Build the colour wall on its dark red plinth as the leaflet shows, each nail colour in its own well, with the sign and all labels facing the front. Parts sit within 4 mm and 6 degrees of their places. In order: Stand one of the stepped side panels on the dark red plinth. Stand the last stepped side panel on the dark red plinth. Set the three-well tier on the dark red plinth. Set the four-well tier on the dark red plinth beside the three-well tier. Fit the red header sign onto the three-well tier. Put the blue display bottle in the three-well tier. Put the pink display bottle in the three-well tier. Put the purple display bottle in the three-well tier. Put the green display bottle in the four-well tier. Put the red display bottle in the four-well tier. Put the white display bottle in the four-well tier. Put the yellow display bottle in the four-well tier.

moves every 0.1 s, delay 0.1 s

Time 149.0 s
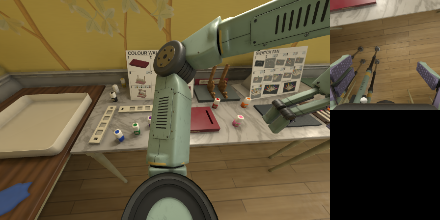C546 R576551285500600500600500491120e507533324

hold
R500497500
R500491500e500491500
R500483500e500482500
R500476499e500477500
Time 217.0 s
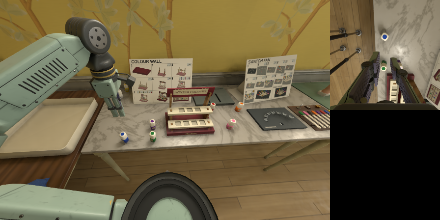C546 R454577325499600500494500600022e416546249

R498508500500504500524e501498495
R496518500500508500500e500499490
R493528499500513500500e496510492
R492535499500516500500e492522494
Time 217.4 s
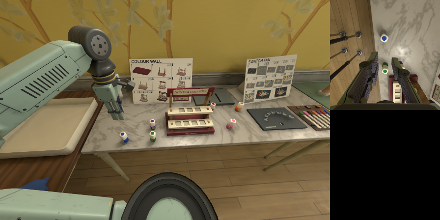C546 R453584325499600500506500600035e416547246

R490539499500518499500e495516489
R489537498500518499500e497512488
R490535498500518500500e495518492
R491534500501517500500
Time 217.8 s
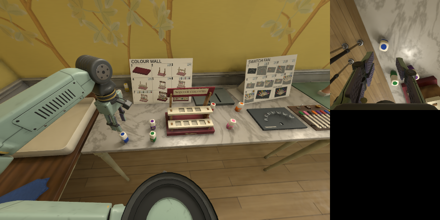C546 R449599324500600500530500596046e414553243

R493528501501513500500
R495520500500509500500
R497509500
R499502500
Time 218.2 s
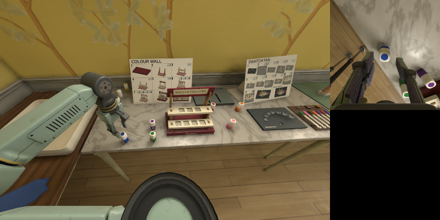C546 R446610325500600500546500589046e412561242

R500500500500500500500
hold
R500501500
R500504500500503500500
R501509499500506500500
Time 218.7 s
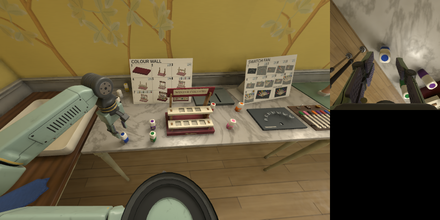C546 R446610325500600500547500588046e412562242

R501513499500506500500
R499515499500504500500
R499516500
R499515500
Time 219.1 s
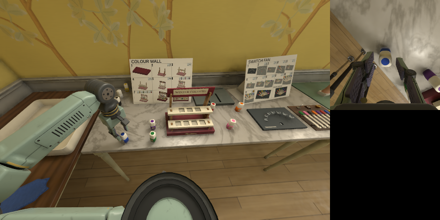C546 R446617324500600500553500585046e411566241

R499508500
R500503500
hold
R500500500500500500460
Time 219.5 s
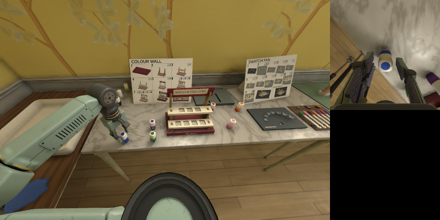C546 R446620324500600500553500585046e411567241

R500499500500500500460
R500499500500500500460
R500500500500500500460
R500500500500500500466
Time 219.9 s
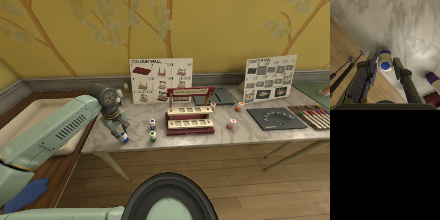C546 R446619324500600500553500585030e411567241

hold
hold
hold
hold
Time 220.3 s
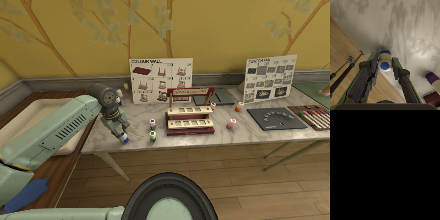C546 R446619324500600500553500585028e411567241

hold
R501489500
R505478502
R520474507500499500500
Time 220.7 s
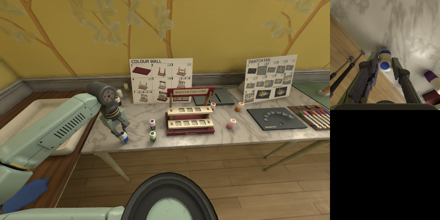C546 R446616324500600500553500585028e411566241

R537475512500496500500
R546476515500493500500
R549476516500490500500
R550477517500489499500
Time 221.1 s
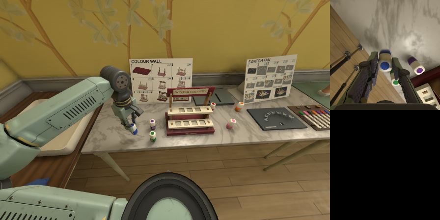C546 R462605330500600500547500589028e413558252

R550478517500490499500
R549479516500491499500
R548480515500491500500
R549481517500491500500e522488545
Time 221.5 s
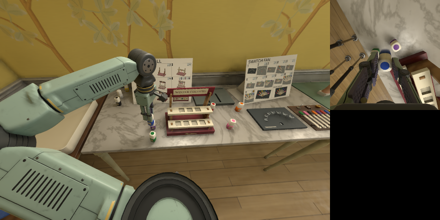C546 R484596337500600499532501595028e420546271

R549484517500491499500e524493545
R550487517500491499500e527497546
R549490517500492500500e529500545
R552493518500492500500e534496542
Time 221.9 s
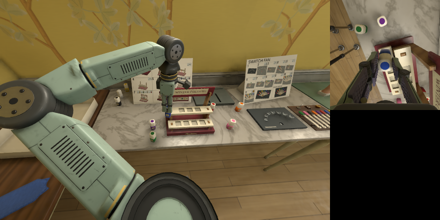C546 R506589344500600499519501598028e431541291

R551496519501491500500e537498540
R551497519501490499500e539504540
R550499519500490499500e539502534
R546502518500491499500
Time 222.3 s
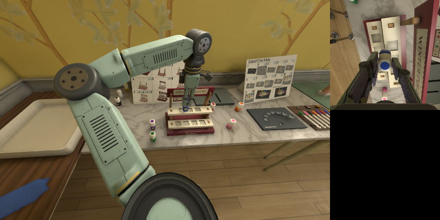C546 R529587352500600498505502600028e448541309

R542503517501492500500
R530506512501495500500
R518509508
R507507504
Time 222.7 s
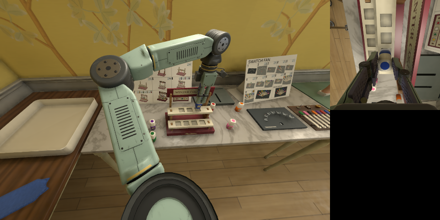C546 R545589358500600498495502600028e464540319

hold
R500500500
hold
hold
R499502499
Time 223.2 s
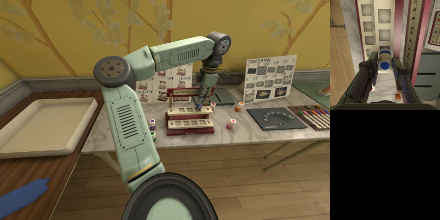C546 R546590359500600498495502600028e465541320

R499505498
R499506499
R499505500
R500505500
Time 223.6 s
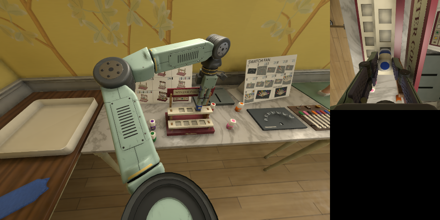C546 R546592358500600498495502600028e465542320

R500505499
R500505499
R500505500
R500505500
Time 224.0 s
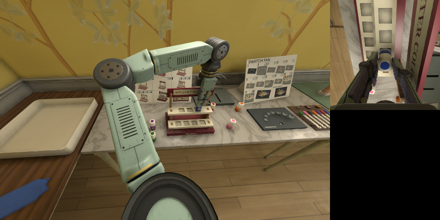C546 R546595358500600498495502600028e464543321

R500505500
R500503500
hold
hold
R500500500
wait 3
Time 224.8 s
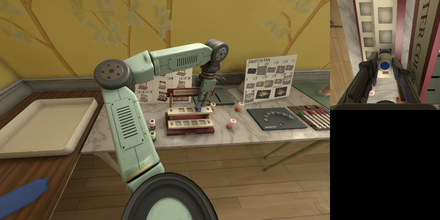C546 R546596358500600499495501600028e464543321

R500500500500500500515
R500500500500500500505
hold
hold
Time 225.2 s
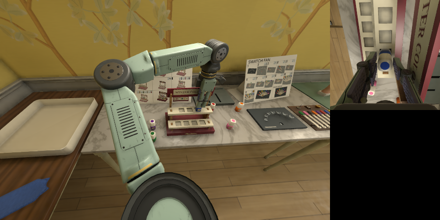C546 R546596358500600499496501600033e464543321

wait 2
R500490500
R501480499
R507475495500501500500
R511479492500504501512
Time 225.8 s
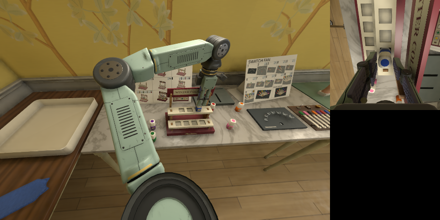C546 R546590358501600499496501600033e466540320

R511489493500510501500
R508499494500516500500
R507505495500518499500
R508507494500519500500
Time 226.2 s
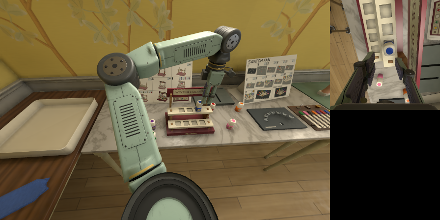C546 R550586355500600499510501600045e468540321

R509508493500518500500
R509509493500518500500
R510509493500518500500
R511510492500518500500
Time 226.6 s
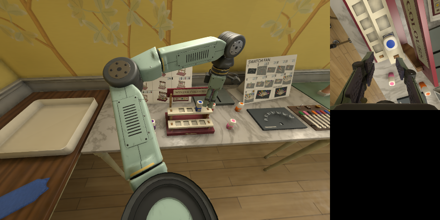C546 R555590351499600499541501591045e471544324

R513511492500518499500
R514511492500518499500
R515511492500518500500
R515511493500518500500
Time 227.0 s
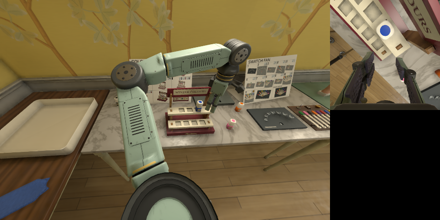C546 R560594348500600499562501578045e473547326

R517511494500518500500
R518511495500518500500
R519510496500518500500
R519510497500518499500
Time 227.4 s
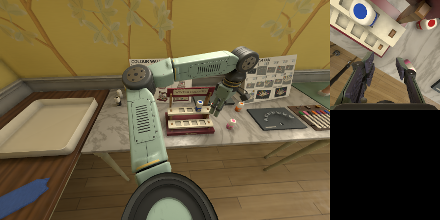C546 R568600345499600499583501556045e481552330

R518509498500518499500
R517508499500518500500
R518508499501519500500
R518508500501518499500
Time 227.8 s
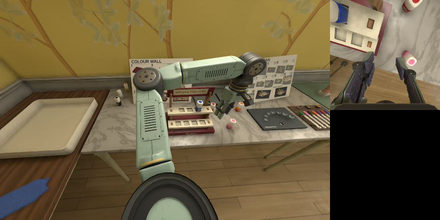C546 R576604344499600499595501530045e489555333

R519507500500518499500
R520508501500518500500
R521508501500518500500
R521508501500518500500
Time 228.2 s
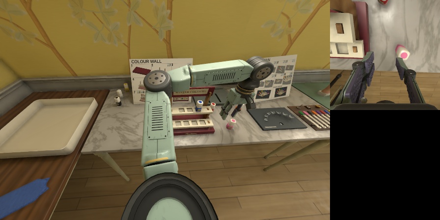C546 R584607345499600500600501506045e495558334

R522507501501518499500
R520507502501516499500
R516505503500513500500
R511503502500508500500
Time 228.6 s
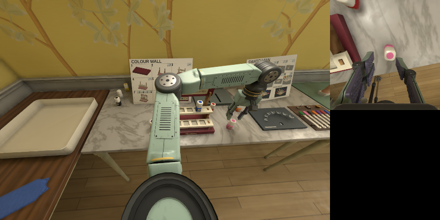C546 R594610345500600500597500476045e506561335

R506502501500504499500
hold
hold
hold
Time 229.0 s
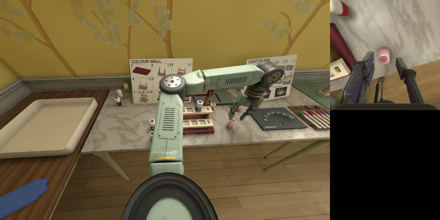C546 R596611346500600500596500471045e507562335

R498508499
R496516498501500500500
R497520499
R499517500
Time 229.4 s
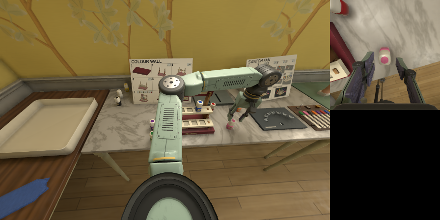C546 R595614345500600500596500471045e506563335

R500510500
hold
hold
R500500500500501500460
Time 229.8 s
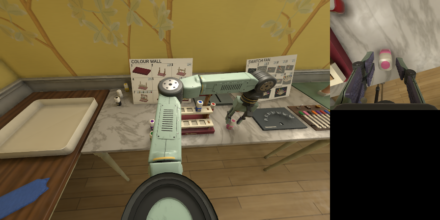C546 R595619345500600500596500471045e505565335

R500500500500501500460
R500500500500500500460
R500500500500500500461
hold
